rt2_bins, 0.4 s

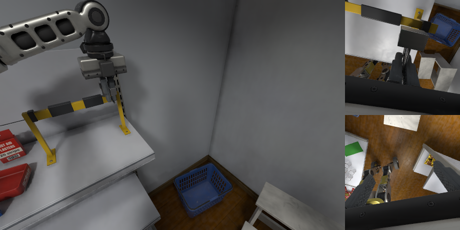R 389 -384 245, 0 0 -100, 0 -100 0, 110. L 454 353 180, 1 2 -100, 83 -56 0, 4. Base. Head 20 32. Camera 124 30 377, 80 29 -53, 34 -94 0

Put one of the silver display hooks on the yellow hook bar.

0 128 128 128 128 128 128 0 130 130 122 128 128 128 255 128 128 128 128 128
